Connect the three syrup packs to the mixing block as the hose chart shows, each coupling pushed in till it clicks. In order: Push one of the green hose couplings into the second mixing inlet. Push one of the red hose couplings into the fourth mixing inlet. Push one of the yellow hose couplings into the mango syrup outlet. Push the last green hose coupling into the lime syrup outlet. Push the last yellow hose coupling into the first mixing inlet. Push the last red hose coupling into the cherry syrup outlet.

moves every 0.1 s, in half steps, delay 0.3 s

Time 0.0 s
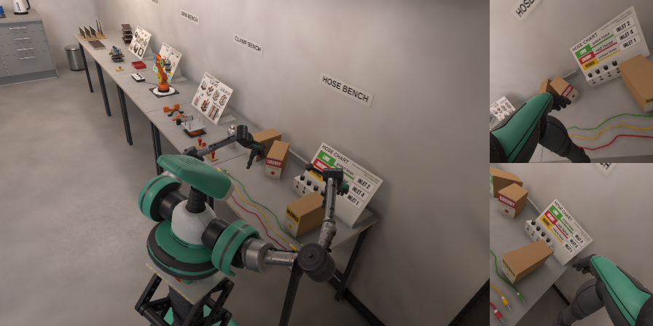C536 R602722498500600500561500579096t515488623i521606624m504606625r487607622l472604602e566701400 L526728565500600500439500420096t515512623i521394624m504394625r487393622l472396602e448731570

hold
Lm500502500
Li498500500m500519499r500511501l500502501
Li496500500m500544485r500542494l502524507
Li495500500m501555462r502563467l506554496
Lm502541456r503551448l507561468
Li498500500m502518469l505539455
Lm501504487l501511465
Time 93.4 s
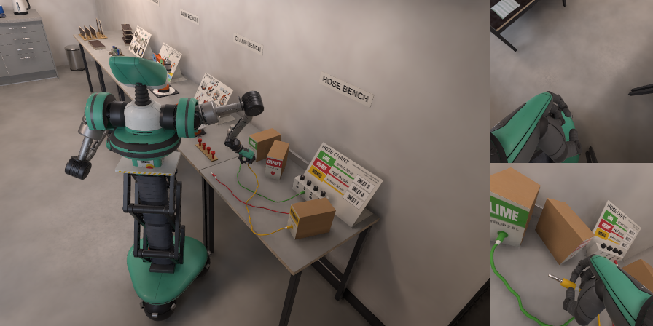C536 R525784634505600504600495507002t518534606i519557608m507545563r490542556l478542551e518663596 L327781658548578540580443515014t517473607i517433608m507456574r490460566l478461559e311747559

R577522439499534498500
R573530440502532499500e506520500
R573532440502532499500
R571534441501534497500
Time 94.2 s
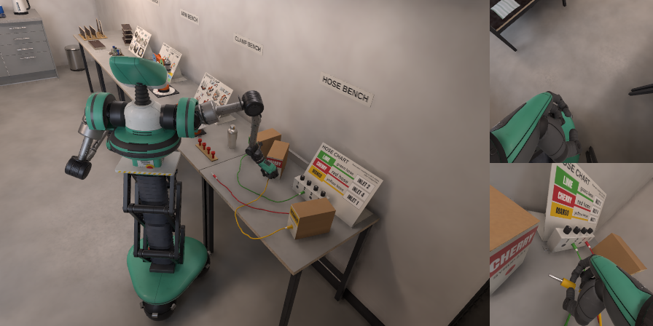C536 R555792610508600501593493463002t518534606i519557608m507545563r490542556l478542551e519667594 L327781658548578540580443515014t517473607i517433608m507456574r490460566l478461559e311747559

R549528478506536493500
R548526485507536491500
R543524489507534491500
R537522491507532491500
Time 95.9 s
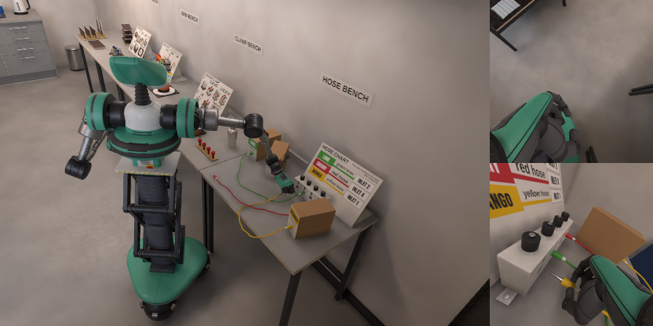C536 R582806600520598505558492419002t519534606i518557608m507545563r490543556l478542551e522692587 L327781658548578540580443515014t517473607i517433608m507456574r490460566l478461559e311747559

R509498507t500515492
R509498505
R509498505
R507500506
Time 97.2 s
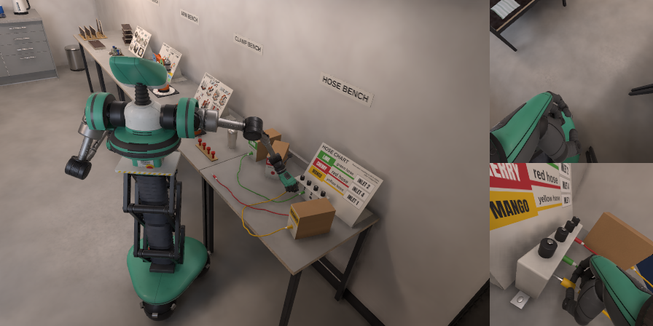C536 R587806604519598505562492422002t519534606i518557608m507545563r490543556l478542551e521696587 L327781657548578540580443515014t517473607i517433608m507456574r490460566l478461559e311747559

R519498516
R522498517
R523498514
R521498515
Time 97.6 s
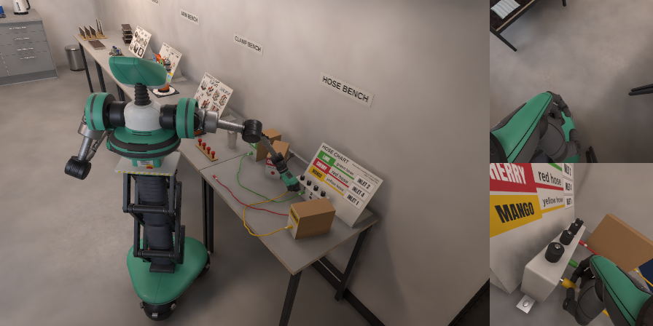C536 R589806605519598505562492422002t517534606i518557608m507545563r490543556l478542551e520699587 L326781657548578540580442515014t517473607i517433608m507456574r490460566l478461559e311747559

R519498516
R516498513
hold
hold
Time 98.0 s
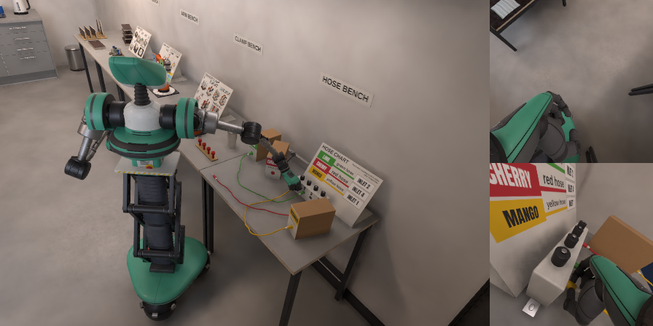C536 R592806607519598505562492422002t516534606i518557608m507545563r490543556l478542551e520702587 L326781657548578540580442515014t517473607i517433608m507456574r490460566l478461559e311747559

R503498503
R494500496t504512494i503487493
Rt501504498i501495498
R498498501t499500500i500501500
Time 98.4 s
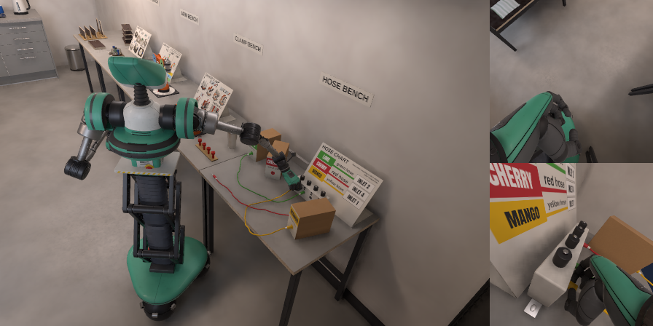C536 R592806607519598505562492422002t515535605i518558608m507545563r490543556l478542551e519703587 L326781657548578541580442515014t517473607i517433608m507456574r490460566l478461559e311747559

R500490500t499499500
R497482497t499498499i500501499
R493474494t499497500i500501499
R491468493500498500500t499495501i499506500m500500502r500499501l500499501
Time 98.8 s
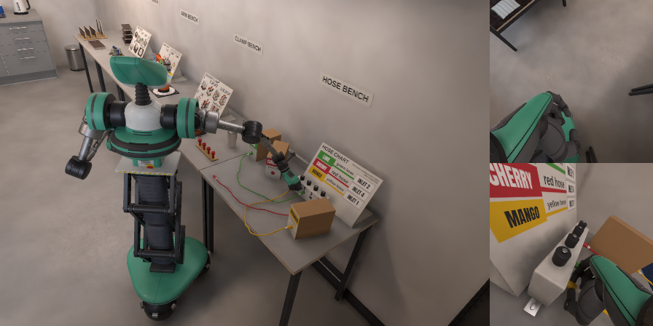C536 R592806607519598505562492422003t516534606i518560609m507545563r490543556l478542551e520700587 L327781658548578540580443515014t517473607i517433608m507456574r490460566l478461559e311747559

R482474499500492500500t501497501m500499506r500500503l500500503
R470482506501484502500t502499500r500499504l500499504
R450486509501474502500t502498500i500503500m500500506r500498507l501498506
R432482514501468502500m500500506
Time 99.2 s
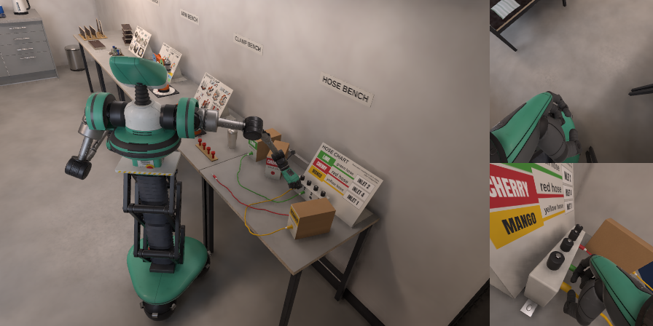C536 R590801606520598505562492422008t515531606i518561608m507545563r490543556l478542551e521693587 L327781658548578540580443515014t517473607i517433608m507456574r490460566l478461559e311747559

R415482515500464504500t501498500r500499504l500499502
R407484516500464504500r500500502l500500502
R402488520501464504500r500500502
R401490523501464502500e496472480
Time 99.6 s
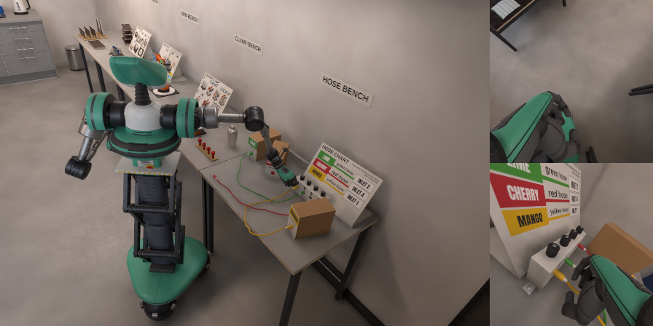C536 R579797609517598510577493436013t517527606i517567608m507544572r490540564l479540558e521677590 L327781657548578540580443515014t517473607i517433608m507456574r490460566l478461559e311747559

R399494522501464502500l501499501e500490457
R397498522503466503500e501500459
R397502522503466503500e501506471
R397504522501466504500e503510480
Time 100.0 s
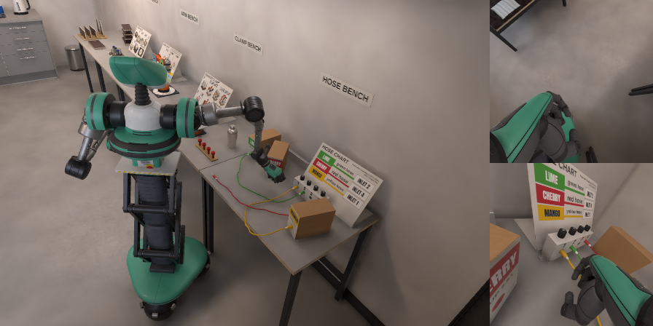C536 R560794612513598513590494456013t517527606i518567608m507544574r490540566l478540559e520671590 L327781658548578540580443515014t517473607i517433608m507456574r490460566l478461559e311747559

R396504525501466502500
R398504524501468502500
R397508522501468502500
R397510522501466504500
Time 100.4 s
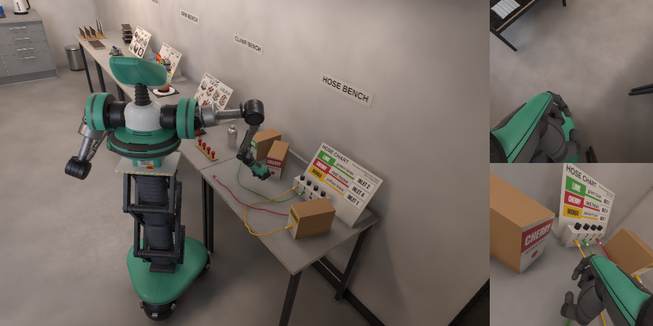C536 R539794617507598517598496479013t517527606i518567608m507544574r490540566l479539560e521672583 L327781657548578541580443515014t517473607i517433608m507456574r490460566l478461559e311747559

R399512523501466504500
R399516523503466503500
R399520523503464501500
R401522521501464502500
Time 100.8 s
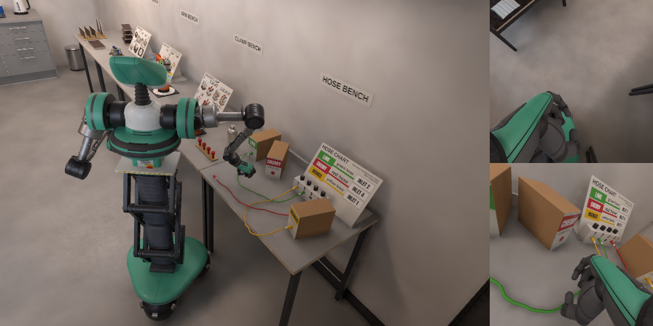C536 R514796622501598518600498507013t517527606i518567608m507544574r490540566l479539560e522680585 L327781658548578540580443515014t517473607i517433608m507456574r490460566l478461559e311747559

R405524521501464502500
R413526520501464504500
R426526515501466504500
R438526512501470502500
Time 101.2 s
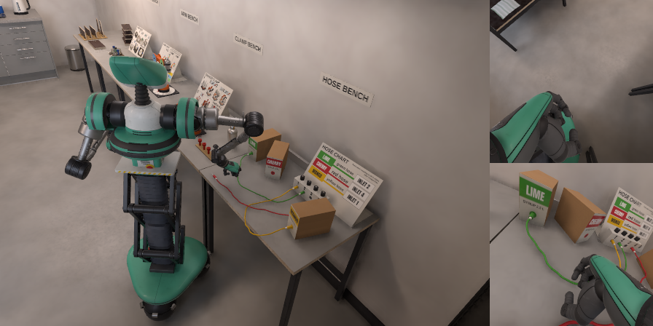C536 R495799627496598519596499529013t517527606i518567608m507544574r490540566l479539560e522690586 L327781658548578540580443515014t517473607i517433608m507456574r490460566l478461559e311747559

R454522510501476502500
R471514508501484502500
R486506503503492501500
hold
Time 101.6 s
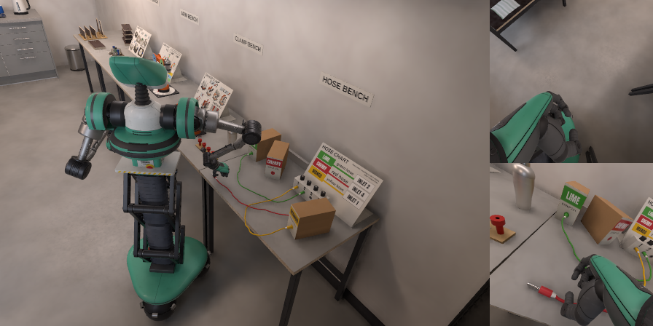C536 R479805630490598518586500551013t517527606i518567608m507544574r490540566l479539560e520702587 L327781658548578540580443515014t517473607i517433608m507456574r490460566l478461559e311747559

hold
hold
R496512510498504501500
R493524520498508501500
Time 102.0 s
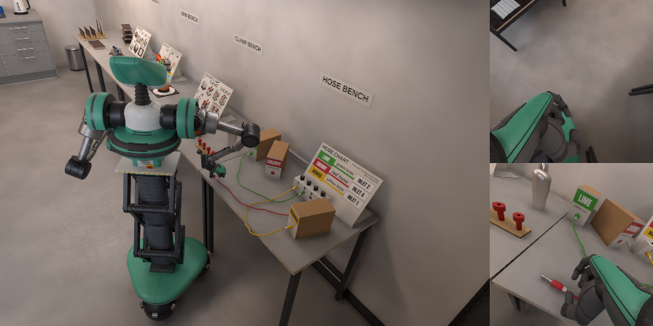C536 R475807631488598518582500557013t517527606i518567608m507544574r490540566l479539560e519705587 L327781658548578540580443515014t517473607i517433608m507456574r490460566l478461559e311747559

R491528521
R494526513500504500500
R497524508
R498520505500502500500
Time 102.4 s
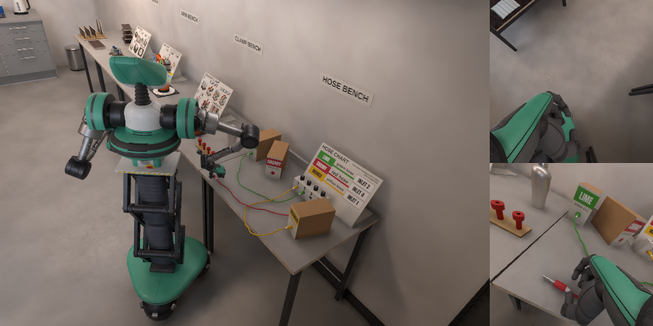C536 R474809633488598517583500555013t517527606i518567608m507544574r490540566l479539560e518708588 L327781657548578540580443515014t517473607i517433608m507456574r490460566l478461559e311747559

R498512501
R500504500
hold
Rt500503500i500497500
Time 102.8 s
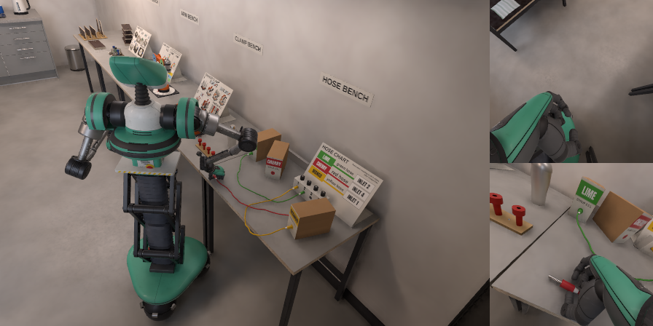C536 R473815635488598518584501553013t517527606i518567608m507544574r490540566l479539560e516713589 L327781658548578540580443515014t517473607i517433608m507456574r490460566l478461559e311747559

Rt500505500i500495500
Ri500495500
Ri500494500
Rt500502500i501494500
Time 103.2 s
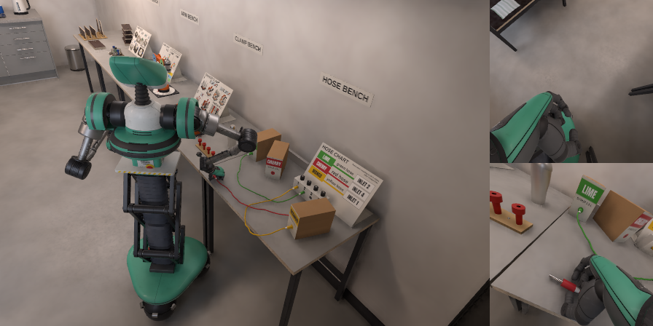C536 R473815635488598518585501553011t517528606i518565608m507544574r490540566l479539560e516714589 L327781658548578540580443515014t517473607i517433608m507456574r490460566l478461559e311747559

Ri501494500
Rt500498500i500499499
Rt501505497i501494496m500500499r500500499l500501499
Rt501512493i502489492m500500497r500500497l500500497
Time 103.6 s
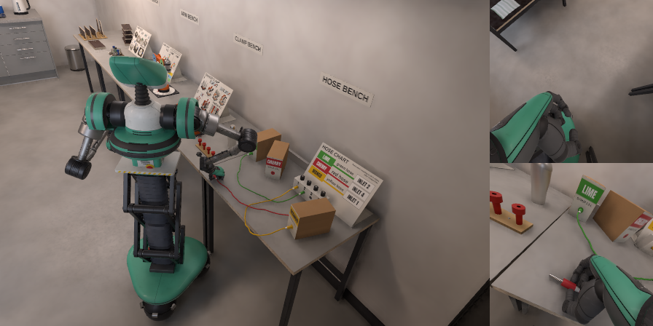C536 R473815635488598518585501553004t517532607i518559609m507544574r490540566l479539560e516714589 L327781658548578540580443515014t517473607i517433608m507456574r490460566l478461559e311747559

Rt502516491i503486491
Rt502514493m500500497r500500497l501500497
Rt502515492i503484491m500500497r500500497l501501497
R500498500m500500497
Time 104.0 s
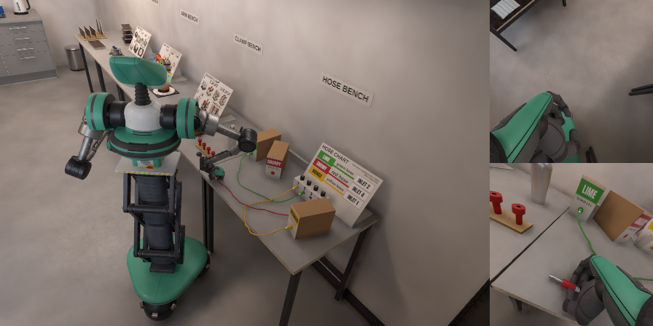C536 R473815635488598518585501553002t518534605i518557607m507544571r490540564l479539557e516714589 L327781658548578540580443515014t517473607i517433608m507456574r490460566l478461559e311747559

R500490500t501515492m500500497r500500497l500500498
R500482500m500500497r500500497l500500498
R502470499
R502462499m500500497r499501498l500501498
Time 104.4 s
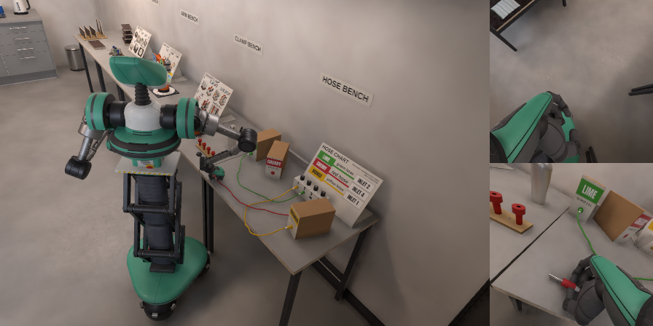C536 R473815635488598518585501553002t518534606i519557608m507544568r491540561l479540555e516714589 L327781658548578540580443515014t517473607i517433608m507456574r490460566l478461559e311747559

R500472500
hold
Rm500501498r500501499l500501499
hold
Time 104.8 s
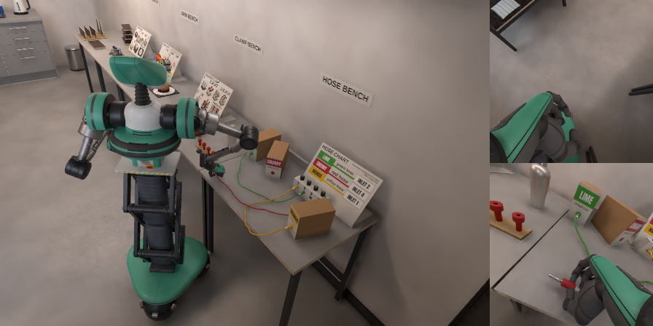C536 R473808635488598518585501553002t518534606i519557608m507544564r490541558l479540552e518709588 L327781658548578540580443515014t517473607i517433608m507456574r490460566l478461559e311747559

R504498499
R519490494497502499500r500501499
R539478489495506498500
R560466482493508499500
R575458478493510499500
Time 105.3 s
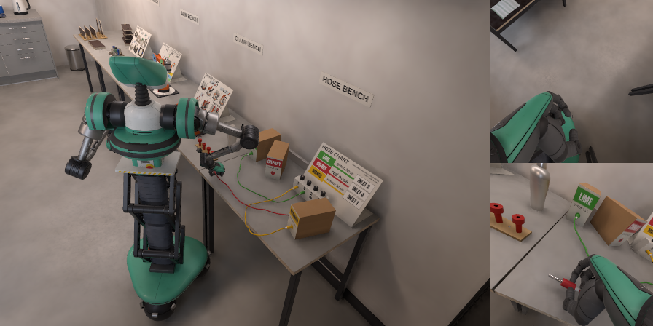C536 R474808635488598517585501553002t518534606i519557608m507545562r490542557l478541551e518709588 L327781658548578540580443515014t517473607i517433608m507456574r490460566l478461559e311747559

R585458474492512497500
R586462474492514497500
R589470475491516499500
R591478474491518499500
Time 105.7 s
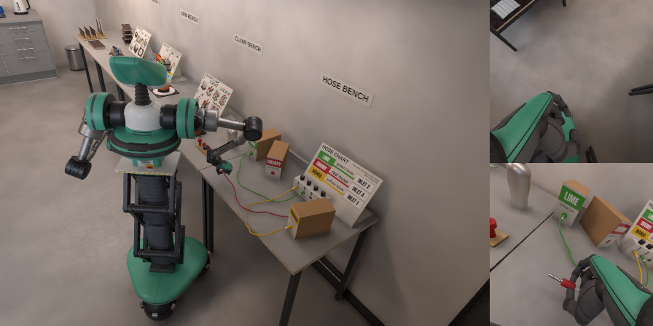C536 R487801631491599513588502548002t518534606i519557608m507545562r490542556l478541551e521695587 L327781658548578540580443515014t517473607i517433608m507456574r490460566l478461559e311747559

R594488471494522500500e493444488
R593498469496524501500e494458485
R595504468496526501500
R595504468494528502500
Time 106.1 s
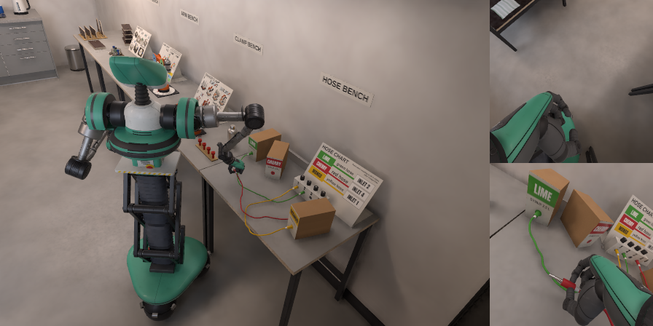C536 R506795625493599509593503536002t518534606i519557608m507545562r490542556l478541551e522678585 L327781658548578540580443515014t517473607i517433608m507456574r490460566l478461559e311747559

R594506471494528502500
R594508475496528501500
R588512484501532502500
R581516493504536500500
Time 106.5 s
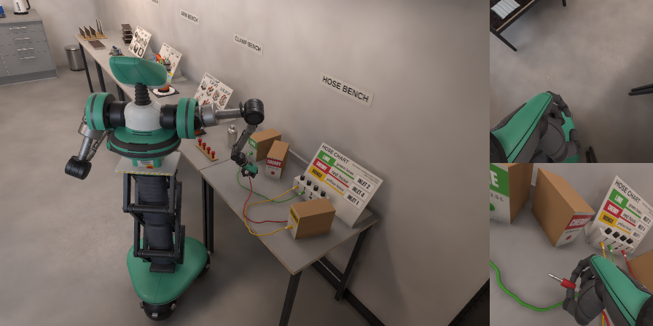C536 R526796619493599507598506517002t518534606i519557608m507545562r490542556l478541551e520670583 L327781657548578540580443515014t517473607i517433608m507456574r490460566l478461559e311747559

R569522505506536500500
R560524515508536499500
R548524522509534501500
R538522524511530500500
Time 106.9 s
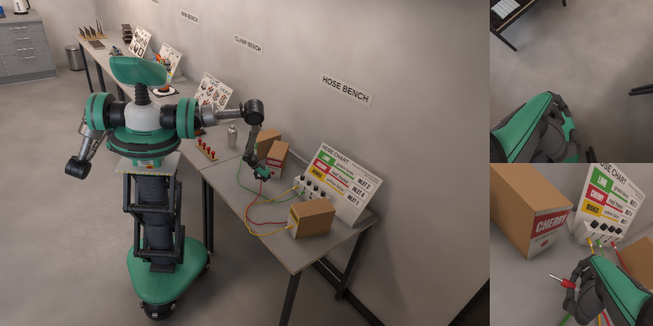C536 R544799616494599510600507494002t518534606i519557608m507545562r490542556l478541551e520671583 L327781657548578540580443515014t517473607i517433608m507456574r490460566l478461559e311747559

R525518520508524499500
R519512514506516498500
R509504507504508499500
hold
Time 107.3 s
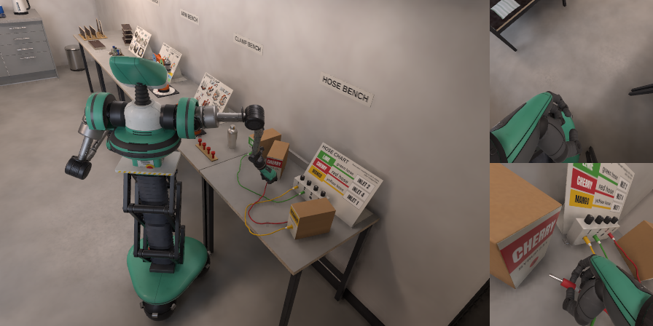C536 R554804620496598519595509471002t518534606i519557608m507545562r490542556l478541551e522678584 L327781658548578540580443515014t517473607i517433608m507456574r490460566l478461559e311747559

R500500500
R500500500
R501500502
R503500512498498501500
R505500522498496501500
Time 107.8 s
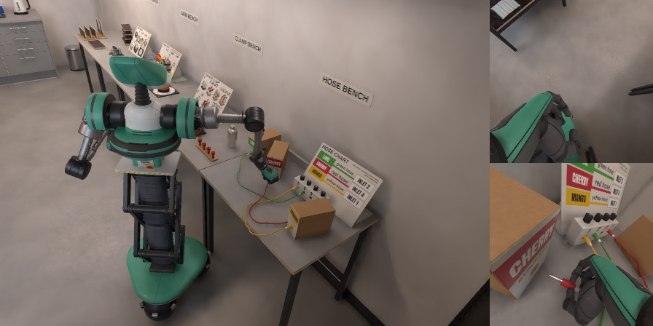C536 R555806622498598521594509466002t518534606i519557608m507545562r490542556l478541551e522681585 L327781658548578540580443515014t517473607i517433608m507456574r490460566l478461559e311747559

R505500528498496501500
R504500526498496501500
R505500522
R505500517
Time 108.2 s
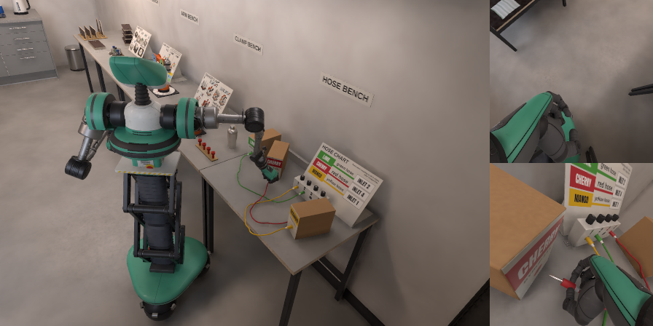C536 R556806624497598520594509468002t518534606i519557608m507545562r490542556l478541551e522682585 L327781657548578540580443515014t517473607i517433608m507456574r490460566l478461559e311747559

R504500511
R502500510
R502500510
R503500512
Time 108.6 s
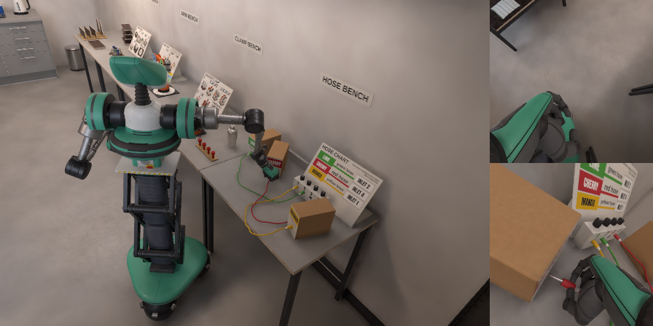C536 R557806629497598519595509469002t518534606i519557608m507545562r490542556l478541551e522685586 L327781658548578540580443515014t517473607i517433608m507456574r490460566l478461559e311747559

hold
hold
hold
R501498508
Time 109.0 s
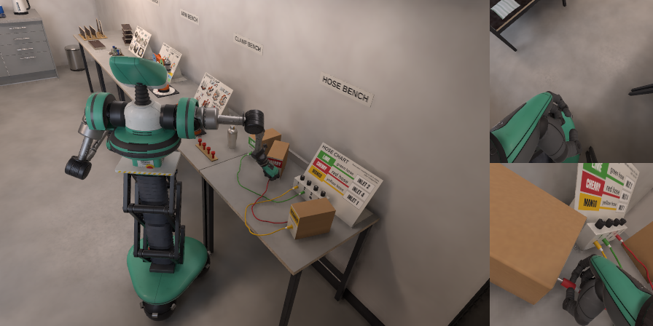C536 R558806631497598519595509469002t518534606i519557608m507545562r490542556l478541551e522686586 L327781657548578540580443515014t517473607i517433608m507456574r490460566l478461559e311747559

R502498516
R505498522
R506498526t503515492r500501500
R508500525
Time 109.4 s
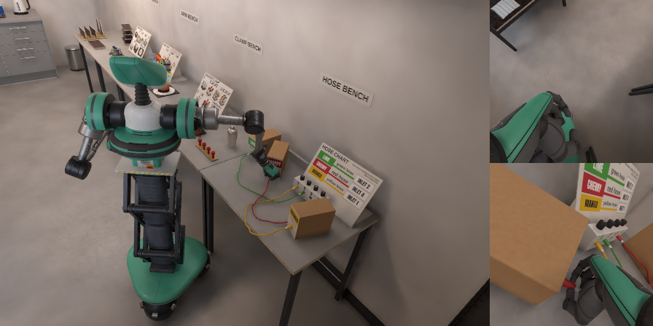C536 R558806632497598519595509469002t518534606i519557608m507545562r490542556l478541551e522686586 L327781657548578540580443515014t517473607i517433608m507456574r490460566l478461559e311747559

R507498527
R508496529
R508498529
R508500529
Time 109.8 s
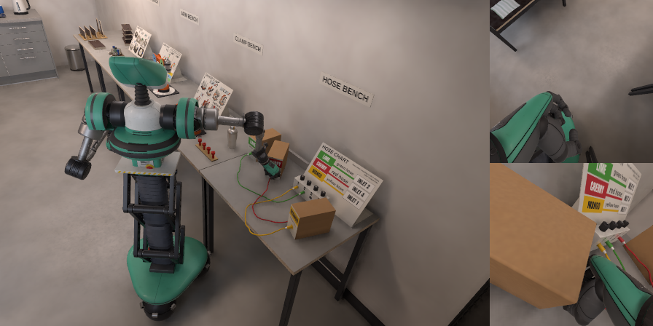C536 R559806634497598519595509469002t517534606i519557608m507545562r490543556l478541551e522688587 L327781657548578541580443515014t517473607i517433608m507456574r490460566l478461559e311747559

R508498529
R508498529t504515492
hold
hold
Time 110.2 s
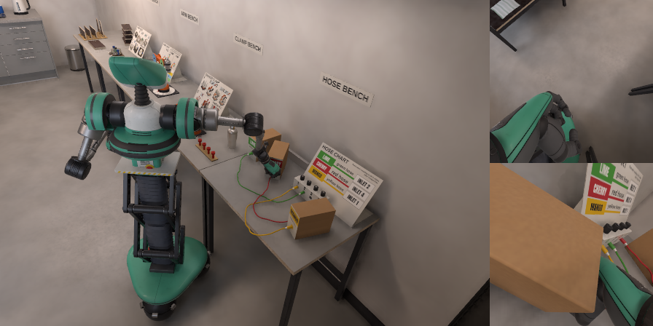C536 R560806637497598519595509469002t515534606i519557608m507545562r490543556l478541551e522690588 L326781657548578541580442515014t517473607i517433608m507456574r490460566l478461559e311747559

hold
hold
R500498506
R496498495t504511495i502487492
Rt501504498i501495498
